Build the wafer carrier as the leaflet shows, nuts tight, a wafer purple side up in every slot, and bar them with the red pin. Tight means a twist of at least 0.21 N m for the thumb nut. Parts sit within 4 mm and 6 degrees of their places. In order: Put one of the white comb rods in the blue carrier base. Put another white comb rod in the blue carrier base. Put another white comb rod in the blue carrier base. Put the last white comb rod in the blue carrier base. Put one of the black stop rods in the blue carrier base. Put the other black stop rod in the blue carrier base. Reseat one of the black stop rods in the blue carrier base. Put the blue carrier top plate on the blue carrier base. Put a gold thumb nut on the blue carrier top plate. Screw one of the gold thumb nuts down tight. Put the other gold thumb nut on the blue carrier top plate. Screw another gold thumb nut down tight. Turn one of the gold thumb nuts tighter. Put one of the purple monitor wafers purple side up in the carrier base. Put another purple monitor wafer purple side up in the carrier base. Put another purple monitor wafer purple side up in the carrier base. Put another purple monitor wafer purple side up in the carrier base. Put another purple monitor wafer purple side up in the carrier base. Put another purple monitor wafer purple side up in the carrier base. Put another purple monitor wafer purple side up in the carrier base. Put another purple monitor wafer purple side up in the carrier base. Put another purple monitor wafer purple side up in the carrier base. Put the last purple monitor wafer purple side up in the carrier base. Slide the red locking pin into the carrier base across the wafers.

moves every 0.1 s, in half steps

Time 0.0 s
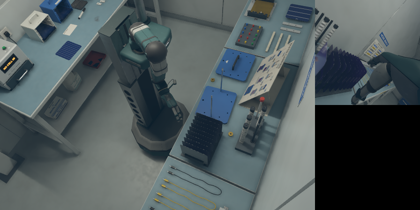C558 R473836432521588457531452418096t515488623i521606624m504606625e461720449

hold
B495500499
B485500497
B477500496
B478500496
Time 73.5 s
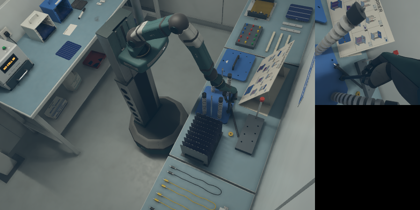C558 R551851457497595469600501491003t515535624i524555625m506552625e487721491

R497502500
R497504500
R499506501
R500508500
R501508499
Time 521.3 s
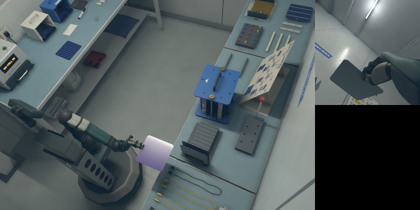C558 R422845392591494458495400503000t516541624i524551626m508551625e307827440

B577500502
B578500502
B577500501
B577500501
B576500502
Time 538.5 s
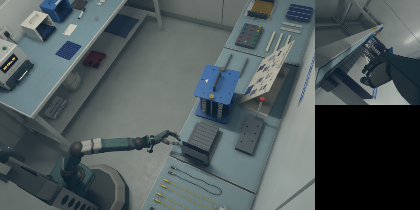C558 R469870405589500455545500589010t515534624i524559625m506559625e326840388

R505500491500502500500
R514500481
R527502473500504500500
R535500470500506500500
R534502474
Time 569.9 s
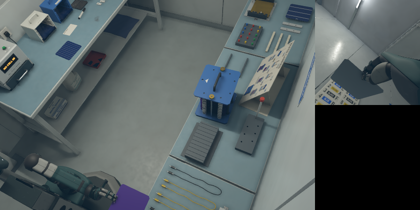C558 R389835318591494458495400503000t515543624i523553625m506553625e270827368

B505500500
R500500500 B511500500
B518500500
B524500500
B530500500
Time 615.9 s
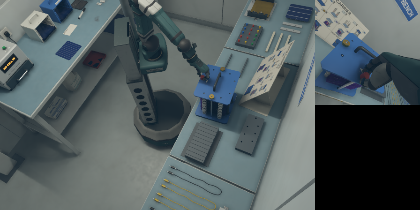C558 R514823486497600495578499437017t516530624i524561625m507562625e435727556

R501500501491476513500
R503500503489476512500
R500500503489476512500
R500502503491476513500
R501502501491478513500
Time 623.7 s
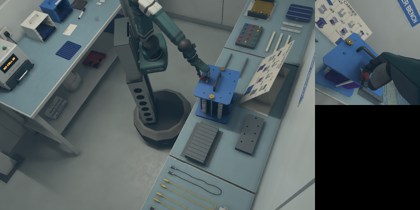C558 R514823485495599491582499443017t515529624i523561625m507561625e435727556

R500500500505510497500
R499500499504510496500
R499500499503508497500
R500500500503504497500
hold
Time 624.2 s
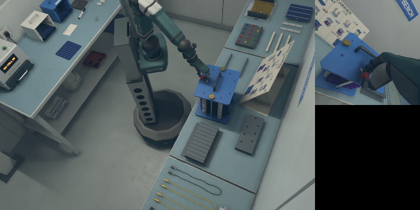C558 R514823485498600496577499436017t515529624i523561625m507561625e435727556

hold
R500500500500500500500
hold
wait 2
R500500500499498501500
R500500500497496503500
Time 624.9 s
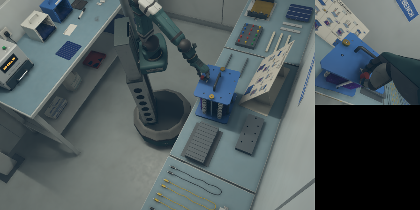C558 R514823485497600495577499437017t515529624i523561625m507561625e435727556

R500498500497494503500
R501498501497492503500
R501500501497492503500
R500500500497494503500
R500500500499496501500
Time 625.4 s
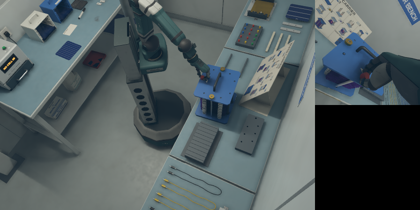C558 R514823485495600492581500441017t515529624i523561625m507561625e435727556

hold
hold
hold
R500500500500498500500
R500498500499498501500
R500498500499498501500
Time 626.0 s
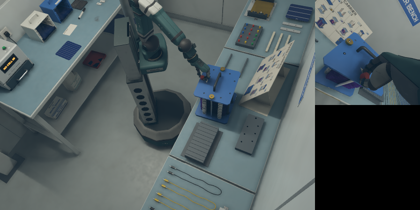C558 R514823485494599492582500442017t515529624i523561625m507561625e435727556

R500500500497498500500
hold
hold
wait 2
R500500500501500501500
hold
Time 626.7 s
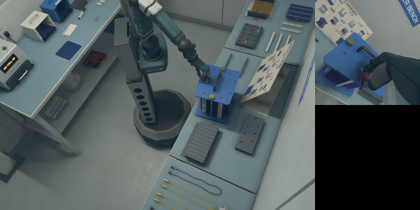C558 R514823485494599491582500443017t515529624i523561625m507561625e435727556

hold
R501502499
hold
R500504500
hold
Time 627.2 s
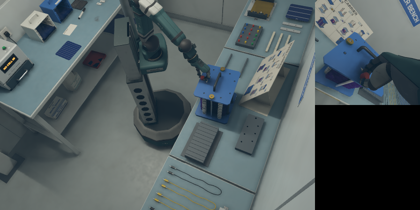C558 R514824485494599491582500443017t515529624i523561625m507561625e436727555

R500504500
R500506500
R500508500
R500506500
R500506500
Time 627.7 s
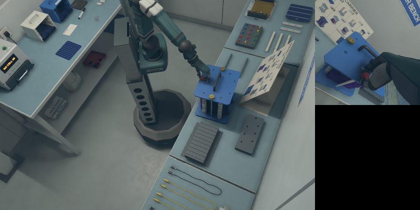C558 R514825485494599491582500443017t515529624i523561625m507561625e436727555

hold
R500504500
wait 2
Rt500508498i500498499m499494497
Rt500503500i500499500m500498499
Rt500499500i500501500m500501500
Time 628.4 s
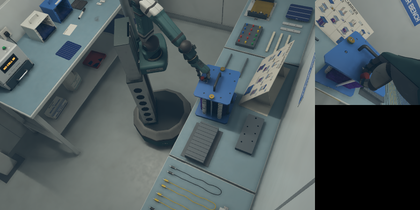C558 R514826485494599491582500443017t515529624i523560625m506561625e437727554

Rt500497500i500504500m501503500
Rt500495500i500506500m500505500
Rt500492500i500512501m500511500
Rt500495500i500513501m500509500
Rt500498500i501512501m500505500
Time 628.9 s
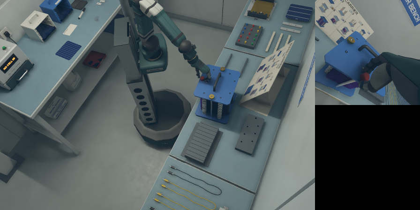C558 R514826486494599491582500443034t515521624i523569625m507572625e437727555

Ri501509500
hold
R500500500
R500486500
R500468500i500500501
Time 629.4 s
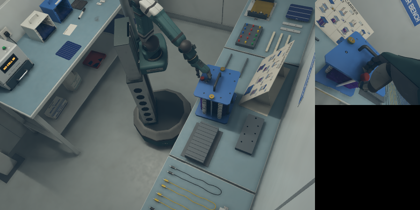C558 R514825486494599491582500443039t515521624i524578625m507573625e436727555

R499438499i500496500
R499412499t500493500i500502500m499507500
R501398499t500488500i500509500m500512500
R501400499t500489500i500509500m500511500
R500424500
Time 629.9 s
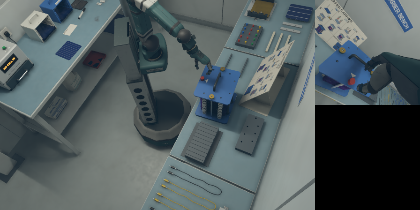C558 R514804485494599491582500443057t515512624i524583625m507583625e429728561

R500450500
R500476500
hold
hold
hold
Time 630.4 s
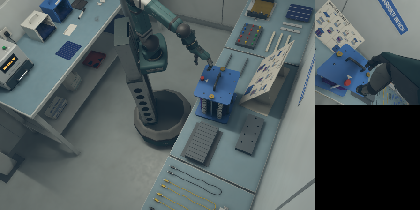C558 R514797485494599491582500443061t515509624i524585625m507585625e428728563

hold
hold
hold
hold
hold
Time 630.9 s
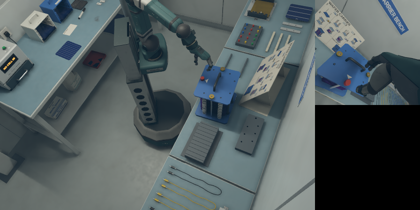C558 R514797485494599491582500443061t515509624i524585625m507585625e428728563

done
